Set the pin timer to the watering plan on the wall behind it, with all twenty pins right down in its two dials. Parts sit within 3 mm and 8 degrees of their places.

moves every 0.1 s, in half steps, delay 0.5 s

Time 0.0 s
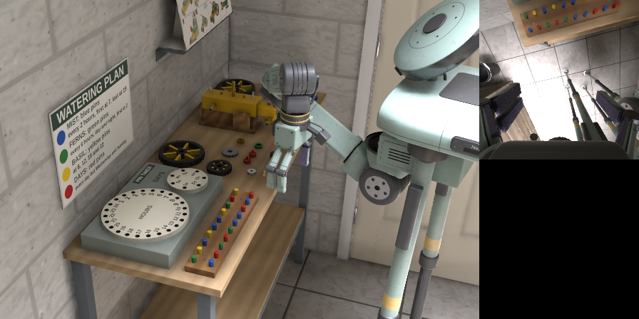C530 R534690562500600500553500585120e531672641

hold
B501503500
B505510500
B509520500
B513528500
B514533500
B515534500
B514532500
B512526500
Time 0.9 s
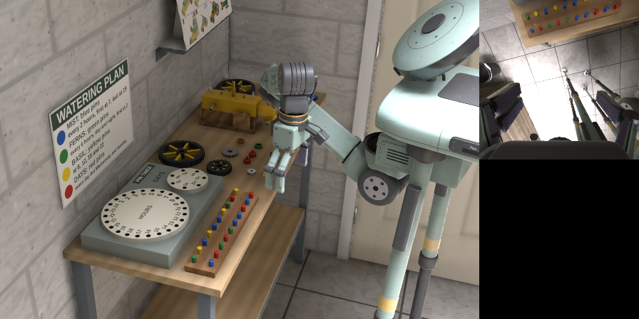C530 R532690561500600500553500585120e529672641

B508517500
B503507500
hold
hold
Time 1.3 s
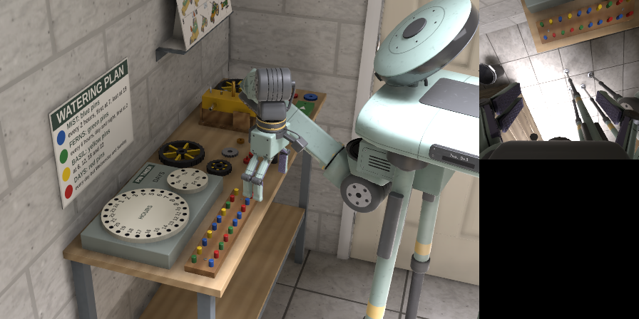C530 R519690552500600500553500585120e518672633

hold
hold
hold
hold
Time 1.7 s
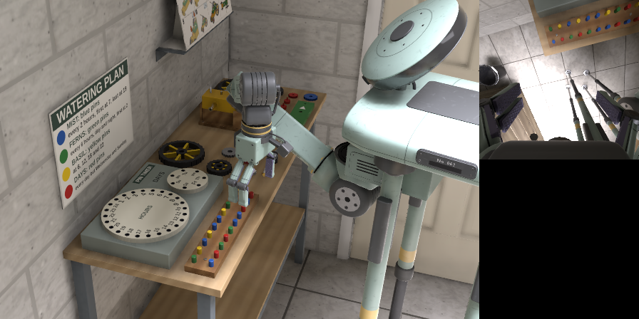C530 R513690548500600500553500585120e510672628

R488508508500496500460
R476518519500490500460
R460532531500488500460e495534530
R452544537500488500460e504534541
R446554541500490500460e522520554
R448560539500490500460e537502556
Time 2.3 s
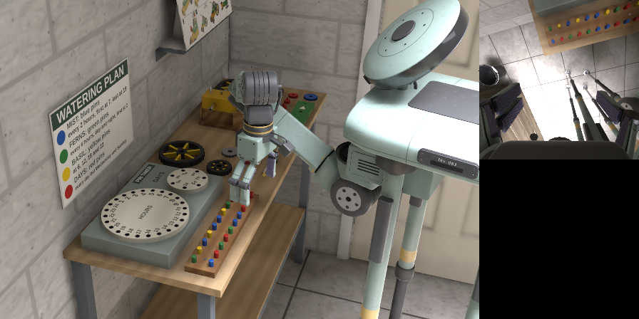C530 R514690548500600500553500585120e511672628

R452568537500490500460e528514550
R456574533499488502460e520522541
R464578527499488502460e517524536
R472580523502490501460e509530529
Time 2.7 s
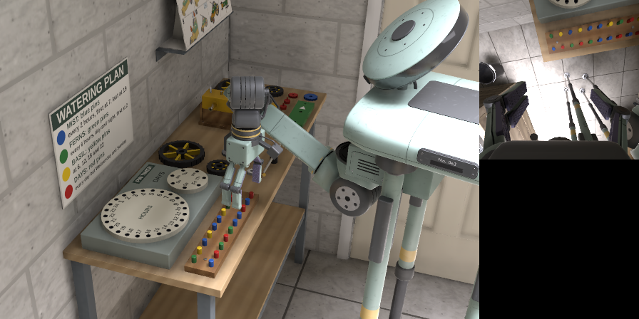C530 R506697554500600500546500589101e510678634

R480582517502490501466
R487576509500490500500
R493562505
R497540503
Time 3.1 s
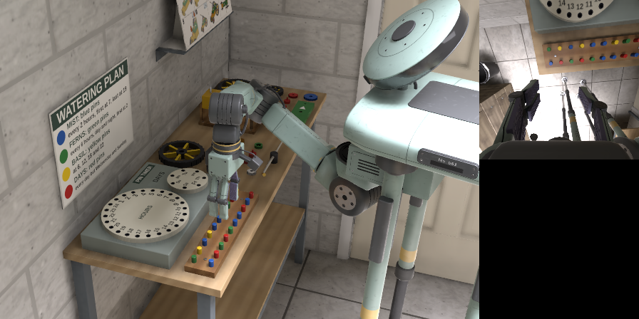C530 R496711562501600500539500592065e515681644

R500522500
R500510500
R500502500
hold
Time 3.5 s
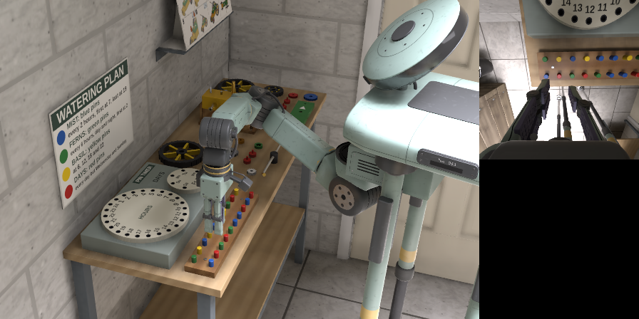C530 R491728565500600500532500595029e516689649

R500500500500498500500
hold
hold
R500516500
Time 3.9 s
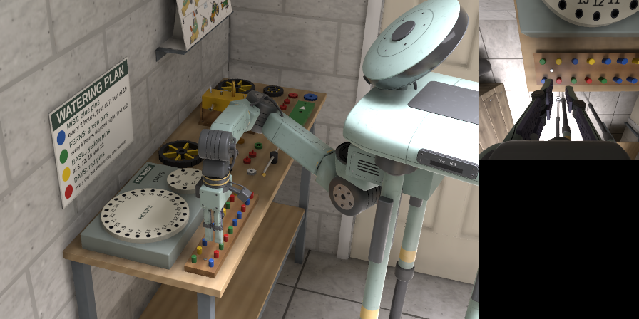C530 R491734566500600500531500595022e516693650

R500534500
R500544500
R500544500
R500542500
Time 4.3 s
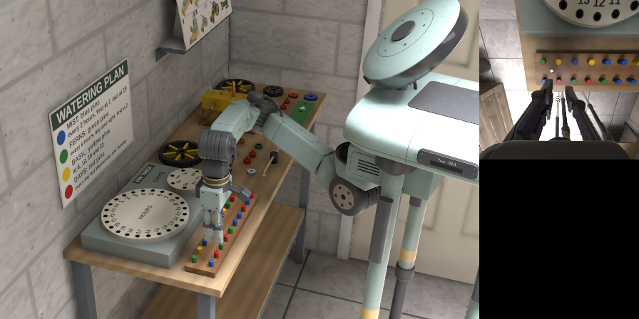C530 R491734566500600500531500595022e516693650

R500538500
R501526498499498502500
R500512500
hold
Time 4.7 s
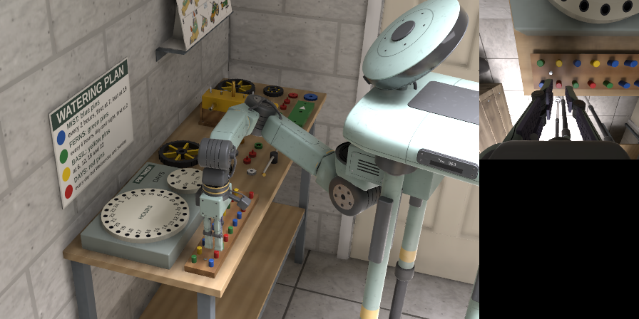C530 R491741566500600500531500595022e515695651

R500502500
hold
hold
R500500500500500500478
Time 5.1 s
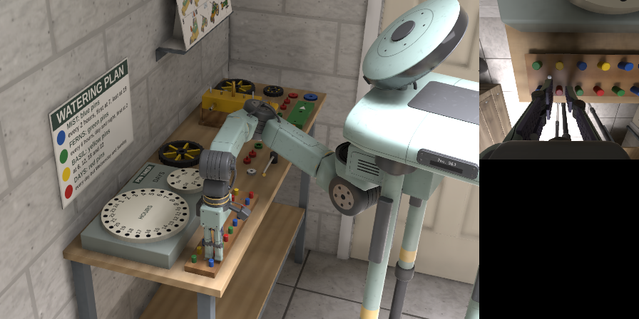C530 R491747565500600500530500595022e515699652

hold
hold
hold
hold
hold
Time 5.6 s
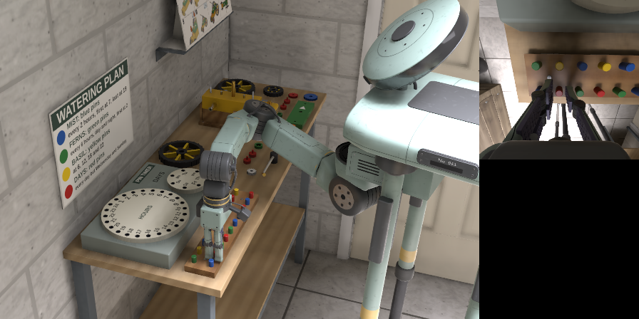C530 R491748566500600500530500595022e515700652

R500498500
R500484500
R499468502
R494448513
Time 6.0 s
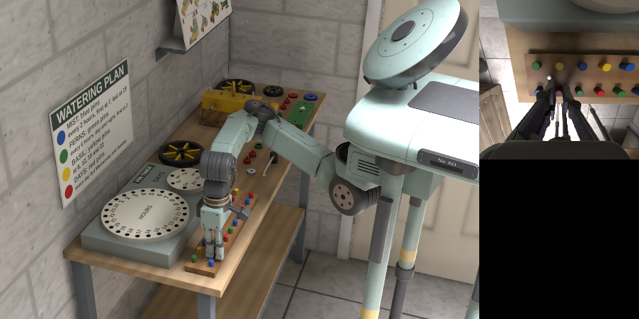C530 R491748566500600500530500595011e515700652

R486438528e528454514
R475444553e544450525
R466458573e548474533
R459474587
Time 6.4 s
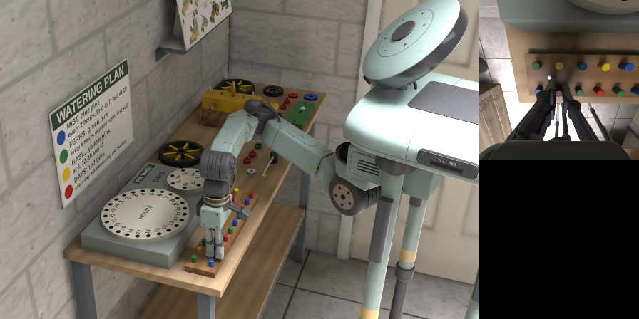C530 R491747566500600500530500595010e515699652

R457486590e548494536
R457492592e552480532
R457492592e543490527
R456492594e533504523
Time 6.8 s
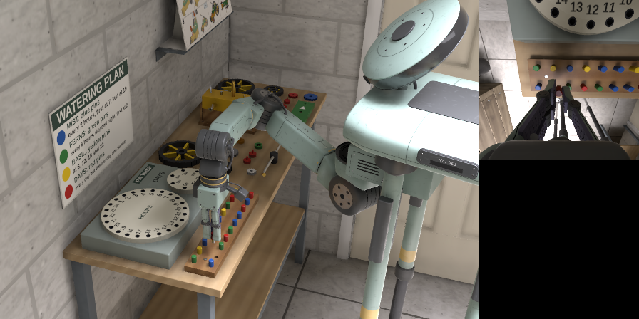C530 R488735572500600500530500595010e520691655

R457494590
R455494591e526492512
R458494588e529476506
R457492592
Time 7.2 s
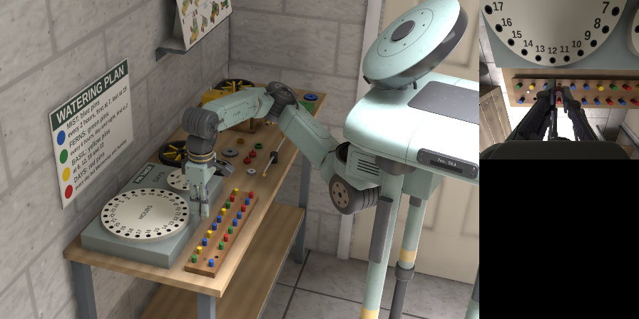C530 R479731590500600499530501595010e531690662

R455492591
R455494591
R458496588
R463504579
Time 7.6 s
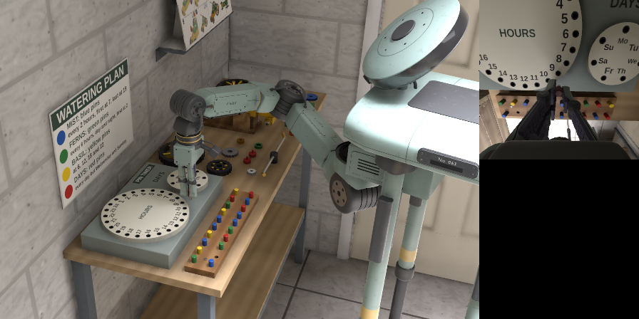C530 R470730610500600499530501595010e537690667

R468512565
R480518535
R492518512
R498514499
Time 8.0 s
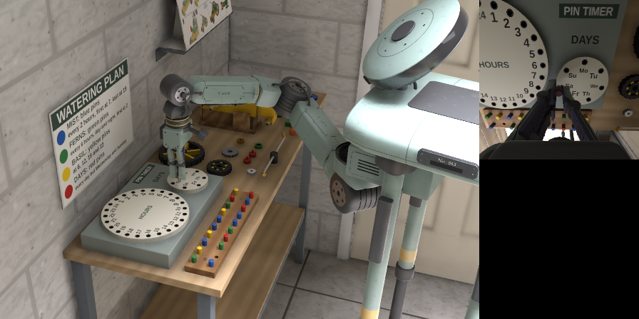C530 R461728629500600499530501595010e540689668

hold
hold
hold
R503502500
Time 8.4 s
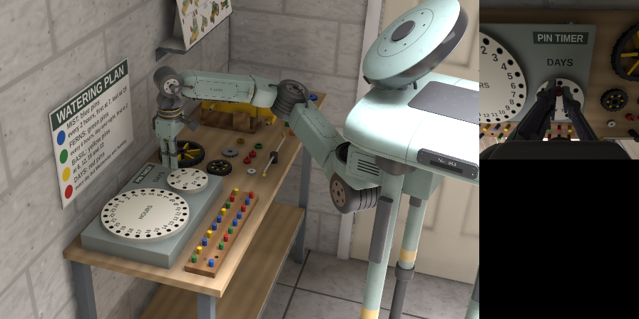C530 R455730643500600499530501595010e539691668

R506502500
R504504501
R503506500
R500512500
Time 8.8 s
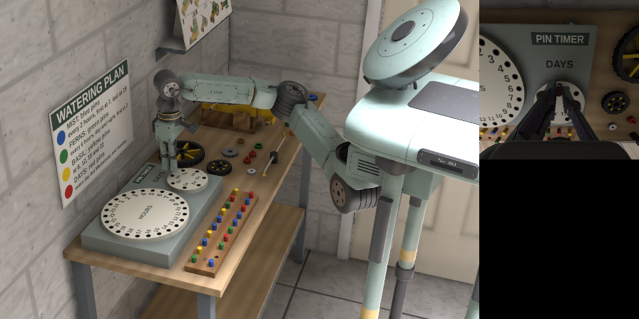C530 R455732643500600500530500595010e539692668

R500516500
R500518500
R500522500
hold
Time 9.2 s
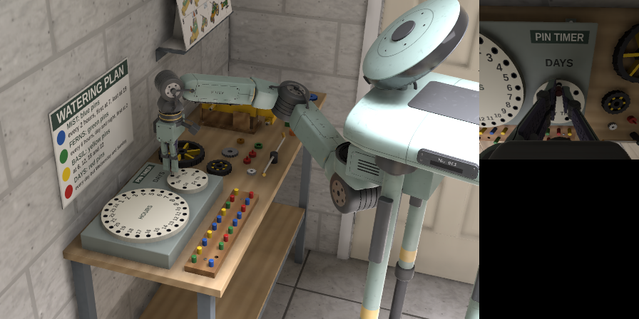C530 R455732643500600500530500595010e540692669

hold
R500510500
R500498500
R501492498
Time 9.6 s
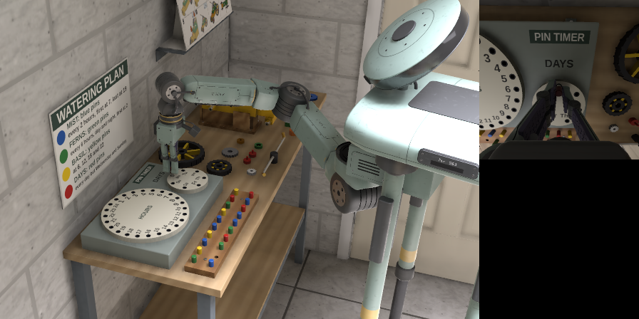C530 R455734643499600500530500595010e540693669

R501486498
hold
hold
hold
R500498500
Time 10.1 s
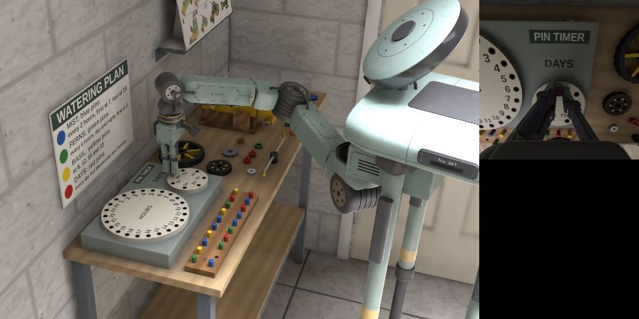C530 R455734643500600500530500595010e540693669

hold
hold
hold
R499504502
